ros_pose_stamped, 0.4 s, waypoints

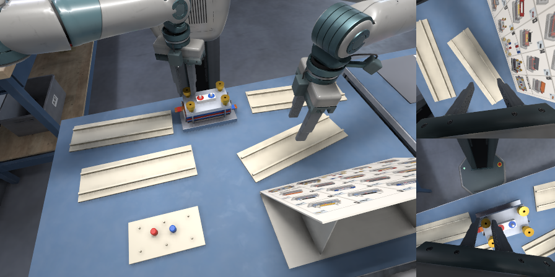R 331 2 117, 0 0 -100, 24 97 0, 34. L 497 312 130, 0 0 -100, 100 2 0, 68. Base. Camera 861 98 603, -57 -4 -82, 0 100 -5
right_pose: {position: {x: 0.3308, y: 0.0017, z: 0.1169}, orientation: {x: -0.123, y: -0.992, z: 0.001, w: 0.002}}
right_gripper: {position: 0.0342}
left_pose: {position: {x: 0.4974, y: 0.3119, z: 0.1296}, orientation: {x: -0.701, y: -0.713, z: 0.000, w: 0.000}}
left_gripper: {position: 0.0679}
base: {forward: 0.0000, left: 0.0000, turn_left: 0.000}

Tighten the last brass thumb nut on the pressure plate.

right_pose: {position: {x: 0.3308, y: 0.0017, z: 0.1163}, orientation: {x: 0.386, y: -0.922, z: 0.000, w: 0.000}}
left_pose: {position: {x: 0.4974, y: 0.3122, z: 0.1295}, orientation: {x: -0.701, y: -0.713, z: 0.000, w: 0.000}}
base: {forward: -0.0005, left: 0.0001, turn_left: 0.000}
